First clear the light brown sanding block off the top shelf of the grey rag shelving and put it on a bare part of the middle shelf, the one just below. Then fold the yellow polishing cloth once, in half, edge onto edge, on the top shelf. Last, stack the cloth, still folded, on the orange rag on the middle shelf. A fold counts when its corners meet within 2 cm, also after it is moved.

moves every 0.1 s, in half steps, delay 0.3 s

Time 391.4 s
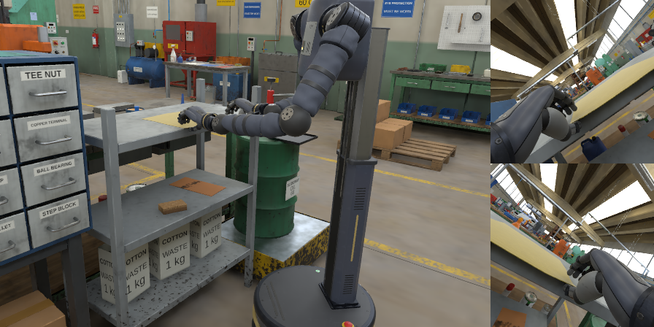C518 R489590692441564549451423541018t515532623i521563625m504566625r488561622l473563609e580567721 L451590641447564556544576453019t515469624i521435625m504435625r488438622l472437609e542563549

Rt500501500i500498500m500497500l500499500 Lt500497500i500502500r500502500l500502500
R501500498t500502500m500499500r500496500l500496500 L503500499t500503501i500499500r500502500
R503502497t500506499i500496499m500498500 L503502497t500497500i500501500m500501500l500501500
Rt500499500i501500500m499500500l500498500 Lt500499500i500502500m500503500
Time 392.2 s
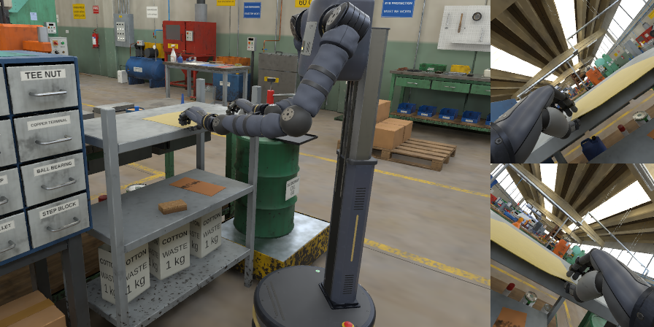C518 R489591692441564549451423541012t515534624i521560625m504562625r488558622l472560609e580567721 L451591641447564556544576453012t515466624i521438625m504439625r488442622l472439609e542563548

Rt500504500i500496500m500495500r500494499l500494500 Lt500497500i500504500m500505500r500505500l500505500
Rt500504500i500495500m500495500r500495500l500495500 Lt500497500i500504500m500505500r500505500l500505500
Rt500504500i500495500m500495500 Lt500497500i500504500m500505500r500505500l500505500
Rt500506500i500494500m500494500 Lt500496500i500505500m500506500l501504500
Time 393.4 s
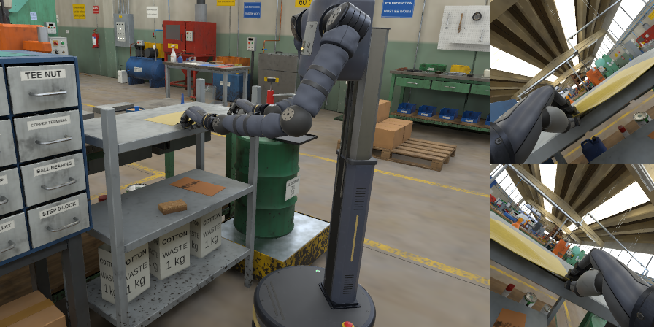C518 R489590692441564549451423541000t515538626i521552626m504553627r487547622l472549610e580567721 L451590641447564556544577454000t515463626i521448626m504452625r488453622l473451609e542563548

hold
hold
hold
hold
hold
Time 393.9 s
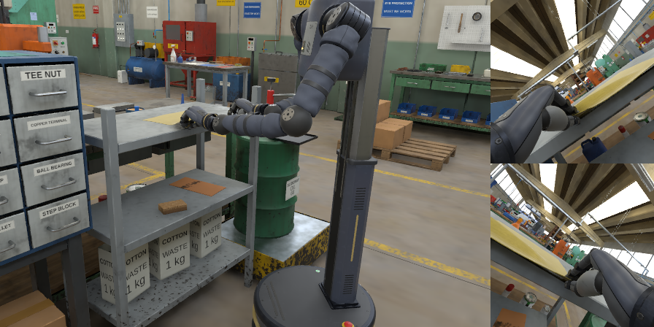C518 R489590692441564549451423541000t515538626i521552626m504553627r487547622l472549610e580567721 L451590641447564556544577454000t516461626i522448626m504452626r488453622l473451609e542563548

hold
R513476491502506501500 L511478490495500496500
R527446479504512502500e509510476 L524450480492498494500
R536426470505516504500e513514462 L531430475493498492500t501481494
R537418468505516504500e531516437 L534422474491498491500
R526418477501520503500e530516426 L530418478488498488500
R511422490496522498500 L520424485487498485500e464448455
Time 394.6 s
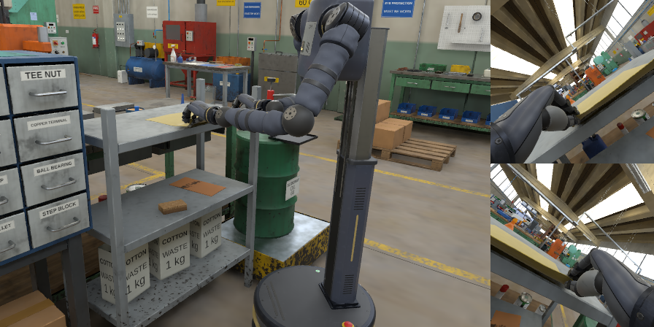C518 R493583689443562553454422542000t515538625i521551626m504552627r487547622l472549610e581568718 L454583638449568553547574451000t515461626i522449626m504451626r488453622l473451609e543562544

R484444510486522491500 L497442501482498481500e437440475
R461468528478520486500 L476462520477498478500
R447484539475516482500m500494497 L459478532476500476500
R442494544474512479500 L452488537474498475500
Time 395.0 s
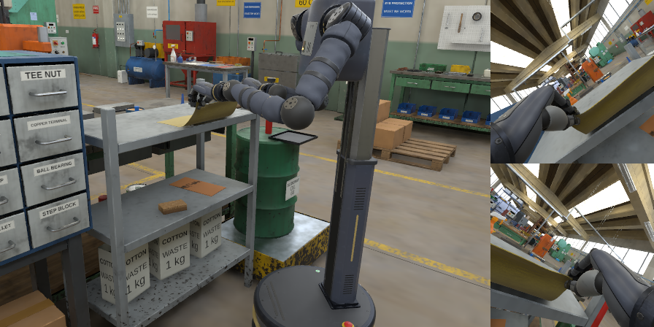C518 R498565685452563560461423550000t515538625i521551626m504552627r487547622l472549610e585572704 L460567634455577546554564446000t515461626i522449626m504451627r488453622l473451609e540554533

R442504544472506479500e433508491 L445498543476496476500
R444514545472498480500e439504509 L439506547477496478500
R446522546473490481500e456502515 L435520550483494484500
R449526543473484481500e469500519 L435530550492492490500
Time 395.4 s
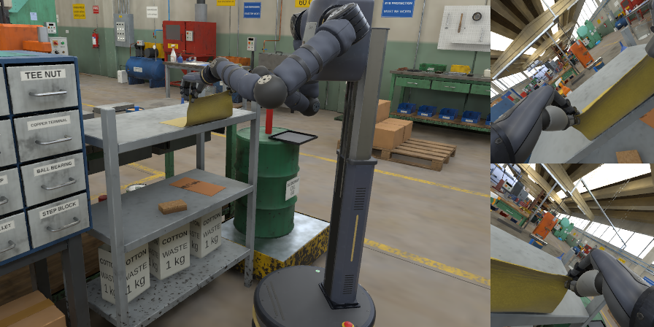C518 R487563693469580551458440568000t515539625i521551626m503552627r487547622l472549610e575576693 L452563640470591530565542437000t515461626i522449626m504451627r488453622l473451609e521541538

R452528537474480484500e473496525 L442536544495492496500
R458526534478482486500e473494540 L451532535498492499500
R476516520486488491500e482494534 L473520521
R492506507e495498515 L490506507499498502500
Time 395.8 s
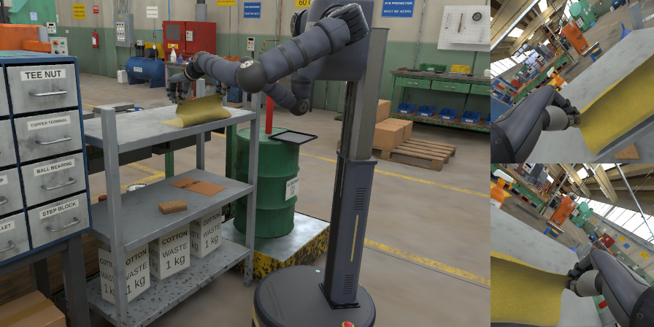C518 R475569702478593531444462574000t515539625i521551626m503552627r487547622l472549610e564576695 L438568651480596519572527436000t515461626i522449626m504451627r488453622l473451609e509533556

L501500498
hold
hold
hold
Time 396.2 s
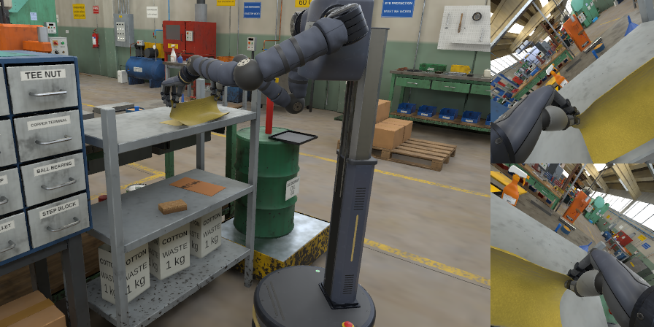C518 R471572705482596521437472572000t515539625i521551626m503552627r487547622l472549610e560575701 L433572655480596517574526438000t515461626i522449626m504451627r488453622l473451609e506532565

hold
R499502502
L501500498
hold
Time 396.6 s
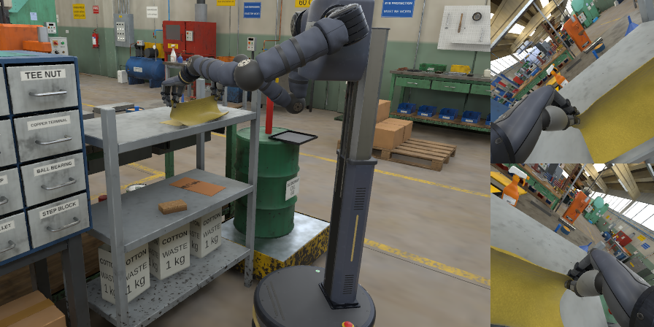C518 R471572705481596521437472572000t515539625i521551626m503552627r487547622l472549610e560575701 L433572654479596517574527438000t515461626i522449626m504451627r488453622l473451609e506532565

hold
hold
R495512506492492490500 L496518505498496499500
R491524511482484481500 L490536508499492497500
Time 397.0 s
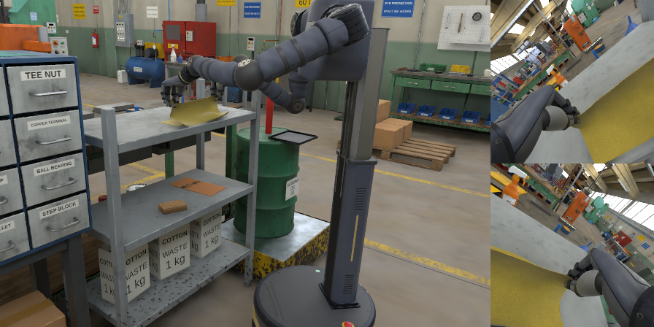C518 R471572705481596521437472572000t515539625i521551626m503552627r487547622l472549610e560575701 L433572654479596517574527438000t515461626i522449626m504451627r488453622l473451609e506533565

R486530511479480479500 L486544511499492497500
R485532513481480480500 L486540511498492499500
R484534515482482481500 L487536509498494499500e496496527
R483540514483484484500 L488530508498496499500e490484522
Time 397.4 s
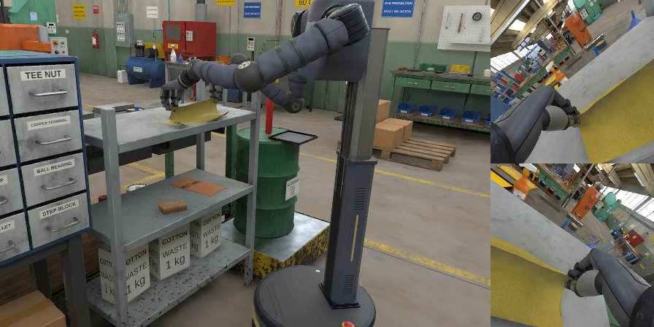C518 R470576706489599512430484569000t515539625i521551626m503552627r487547622l472549610e558575702 L432577655480597516577525441000t515461626i522449626m504451627r488453622l473451609e507534567

R482542511490490489500 L488526508e489482519
R484540510 L488526508e492484518
R492524507 L491512505e495490511
Le498496504
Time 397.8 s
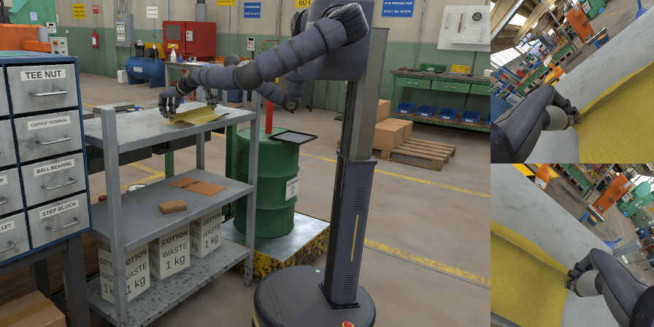C518 R466584709502600498420503560000t515539625i521551626m503552627r487547622l472549610e555574705 L429584658481597514579524443000t515460626i522449626m504451627r488453622l473451609e506534573

hold
R500504500
hold
hold
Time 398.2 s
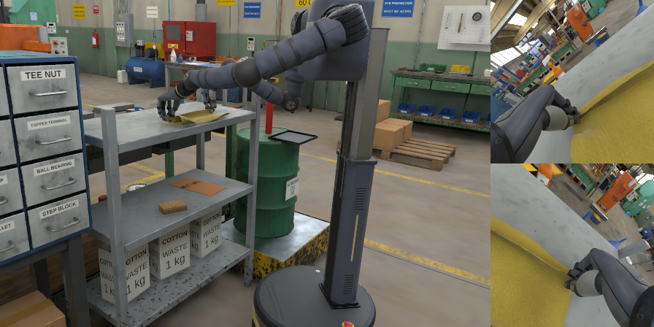C518 R465588710503600498420503560000t515539625i521552626m503551626r487547622l472549610e555574706 L428587658480597514579524444000t515460626i522449626m504451627r488453622l473451609e505531576

hold
Rm501496498l500501500 Lt501483494
Rt501508497i500497499m501501499r499506500l499505500 Lt500491497i499503499m500499498r499495500l498494501
Rt500496499i500510501m500510500r500513500l499515501 Lt500504498i500489501m500487500r500490500l498489501
Rt500488499i500514499m500516500r499517501l499518501 Lt500512498i499485500m500486499r499478502l500483500
Rt500487500i500516499m500514500r501510500l500512500 Lt500514499i499485499m501486499r500485500
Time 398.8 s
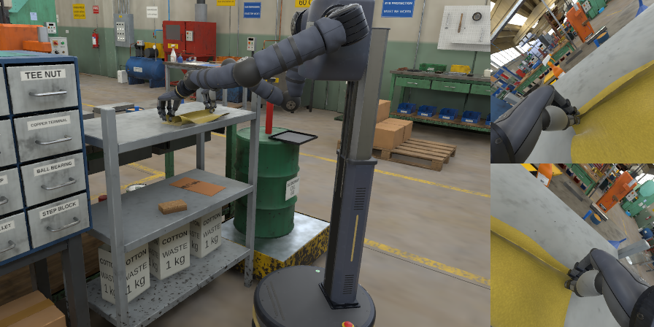C518 R465588710503600498420503560000t515539625i521552626m504551626r487547622l472549610e555574706 L428587658480597514579524444000t515460626i522449626m504451627r488453622l473451609e505531576

Ri500512499m500507500r501509499l501506499 Lt500510500i500491499m500492499l501494499
Rt500497500i500504499l501504499 Lm500497499r501498499l500495499
Lt500501500
Ll500497500
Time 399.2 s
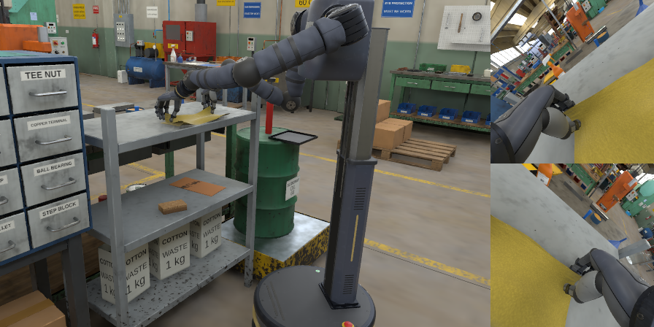C518 R465589710503600498420504560024t515528625i521566626m504567626r487563622l471567610e555574706 L427587658480597514579524444023t515472624i521434626m504434626r487433622l472434610e505531576

Li500501500
hold
hold
hold
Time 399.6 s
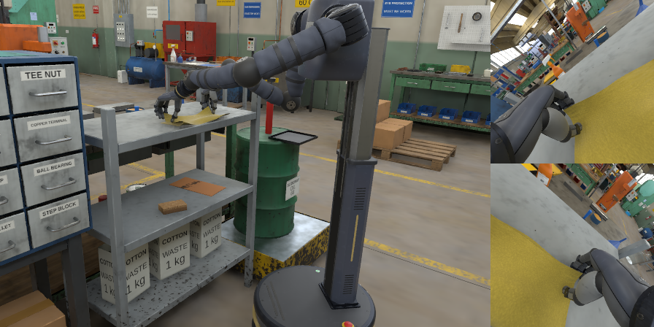C518 R465588710503600498420503560026t515526624i521567625m504567626r488568621l472570609e555574706 L428587658480597514579524444026t515474624i521432625m504433625r488432622l472430609e505531576

hold
R501498498
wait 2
R497498501 L500500500t500501500i500499500m500499500r500499500
R488498508t500491500i500508501m500509500r500508500l501508500 L493500506t500509500i500491500m500491500r500491500l500491500
R480500515i500509501r500509500l501509500 L486498511
R476500520i500507500 L483498514
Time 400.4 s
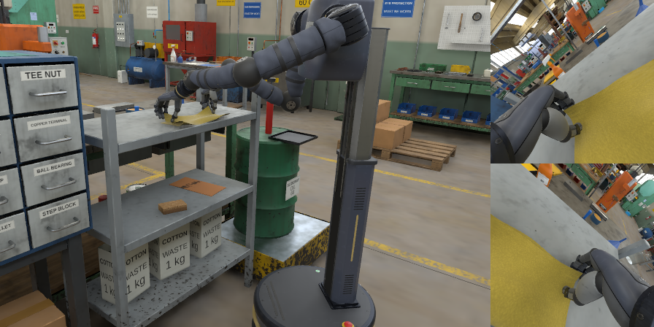C518 R465588710503600498420503560026t515526624i521567625m504567626r488568621l472570609e555574706 L428587658480597514579524444026t515474624i521433625m504433625r488432622l472430609e505531576

R476496518 L483498512
R492476507504500506500 L483498512
R507452494507498510500 L485494509
R516442485508496510500 L499472502504500506500
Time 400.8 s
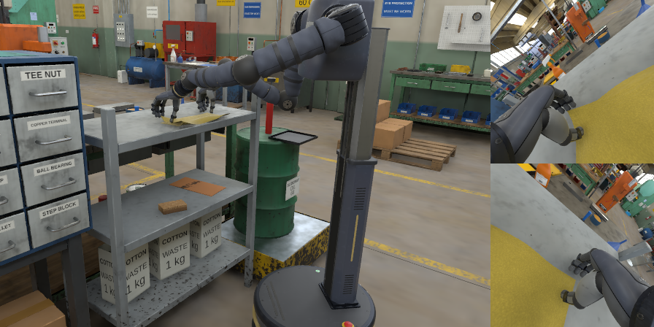C518 R460588713503600498420504560043t515518624i521576626m504576626r488577621l473579609e552573707 L425587661480597514579524443043t515482624i521424625m504424625r488423622l472421609e505530580

R516444479508492510500t500496500i500503500m500503500r500503500l500503500 L513450491508500512500
R512456470505480509500t500488500i500511500m500512500r500511500l500511499 L517442482509500513500e495492429
R507470461502470505500i500511500r500511500 L518446475507498508500e493482435
R504482462502466501500 L521458468502498501500e495482443
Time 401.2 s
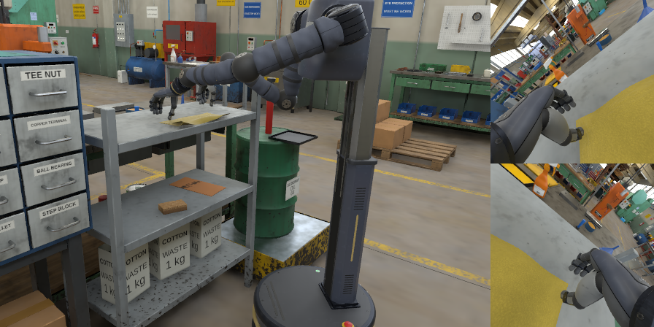C518 R461578712496600503419495558044t515517624i521577625m504576626r488577621l473579609e551573708 L423583662478596516578527444044t515483624i521424625m504424625r488423622l472421609e504528582

R502490466501466498500t500497500 L523470460496498494500e498482446
R500496467499466497500 L522476453494496489500e497476450
R501500465499464497500 L522486453491496487500e497478459
R499498464498464499500 L512492468493498490500
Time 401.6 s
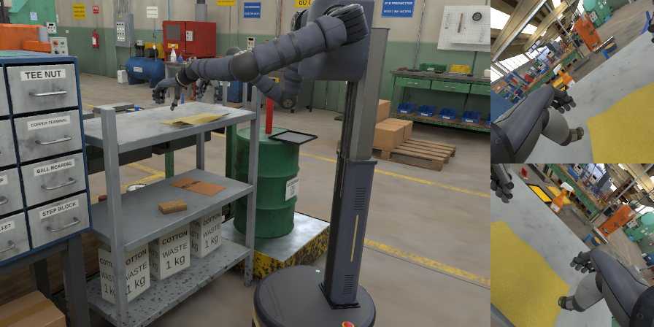C518 R462572704492600504408491539067t515506625i521588625m504588626r488588621l473590608e552572710 L427572656473595518578532446044t515483624i521424625m504424625r488423622l472421609e503526568

R498500466496466498500
R497500468497466497500
R498500471499468497500
R499500482500480500500
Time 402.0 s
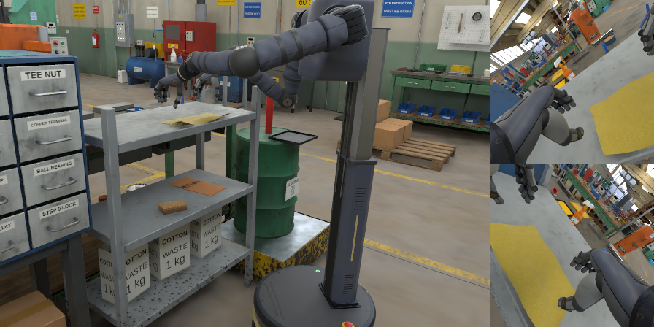C518 R462572696493600501401493513068t515505625i521588625m504588626r488589621l473590608e552571714 L431569648480597514581524446044t515483624i521424625m504424625r488423622l472421609e503522560

hold
hold
hold
R484518477499488497500 L520496472498502499500
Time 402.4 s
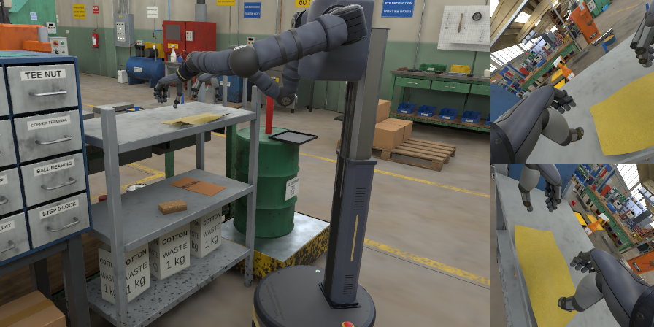C518 R462572691494600500400494494068t515505625i521588625m504588626r488589621l473590608e550570717 L431569648480597513581524446044t515483624i521424625m504424625r488423622l472421609e503522560

R465538455500474496500 L541492440497504497500
R459546446502470496500 L551490418496506494500
R463546450502472496500 L557492410496506494500
R477544468501482498500 L565498411496506494500e538484407
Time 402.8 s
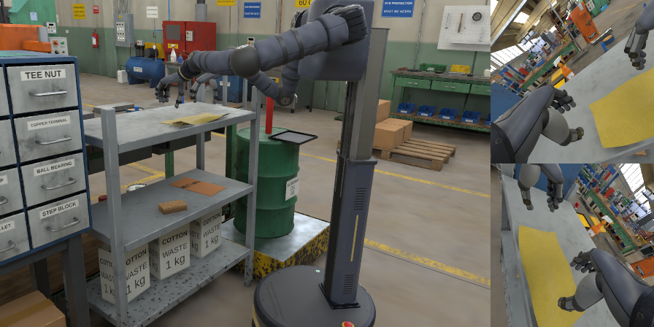C518 R460575688496600499401496488068t515505625i521588625m504588626r488589621l473590608e549570717 L434569644481597513580523445044t515483624i521424625m504424625r488423622l472421609e503522557

R491540487500492500500 L573506419494506493500e545484413
R500538500 L577512428494504493500e550492420
R501532503 L582524432497504492500e556500427
R500520500 L583532435497504492500e556502436
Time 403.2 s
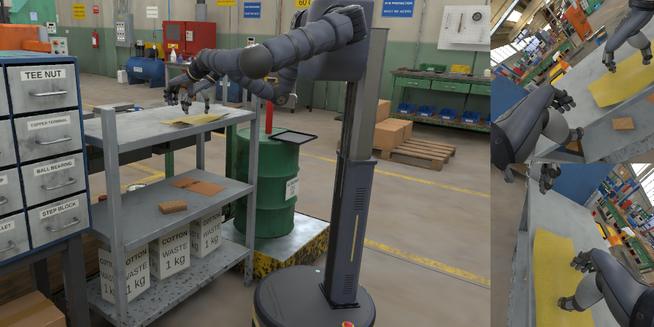C518 R453585679499600500404499471068t515505625i521588625m504588626r488589621l473590608e544569715 L446568625485598511579519441044t515483624i521424625m504424625r488423622l472421609e510520537

R498506499500502500500 L582536436494502493500
R497506505498516499500m500501500 L582540441494502493500
R492506512498530499500 L581540443496502494500
R490506517500536500500t501502500 L581538445496502494500
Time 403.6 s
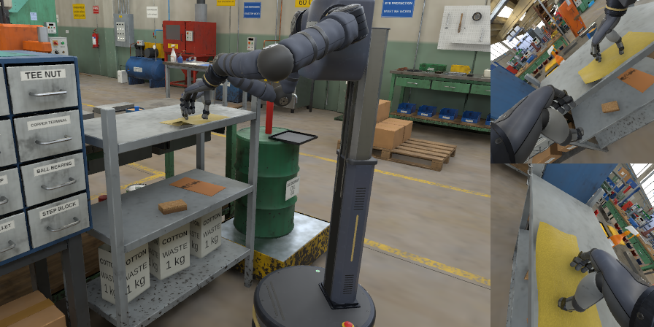C518 R453589680498600500404498471069t515504624i521588625m504588625r488589621l473590608e546570714 L464573610489599508578513439044t515483624i521424625m504424625r488423622l472421609e522519521

R488506516500536500500m500501500 L581538445496502494500
R488506516501538498500 L581540443494502493500
R487506518500538500500t501503500 L581540443494502493500
R487504518500538500500 L581538445496502494500
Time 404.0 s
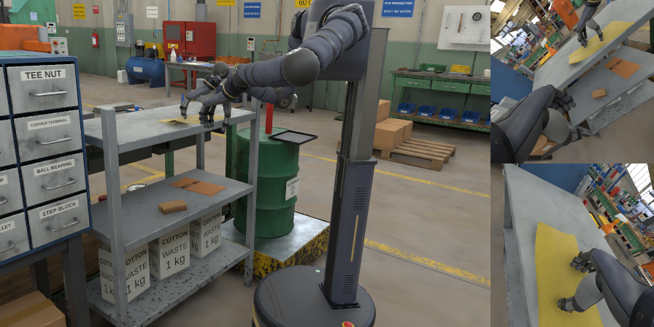C518 R451590682498600499400498491070t515504624i521588625m504588625r488589621l473590608e546572710 L483581597493600505578508437044t515483624i521424625m504424625r488423622l472421609e537521509

R488504516501536498500 L582538445496502494500
R488506516500536500500t500503500e486500487 L581538445495502496500
R488504516502538501500e484496501 L581540445495502496500
R489504519503538499500e481496493 L581540445494502493500
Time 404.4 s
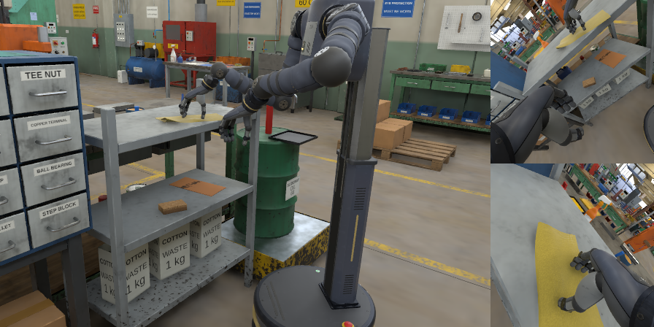C518 R449590685498600500402498518068t515505624i521588625m504588625r488589621l473590608e545573703 L501590584498600502577503436044t515483624i521424625m504424625r488423622l472421609e554519500

R487506518500538500500m499501501e479494493 L581538445494502493500
R488504516500538500500e477494498 L581538445496502494500
R489504519501538498500e477494494 L581538443496502494500
R488506516500536500500t501502501e475492493 L581538443496502494500
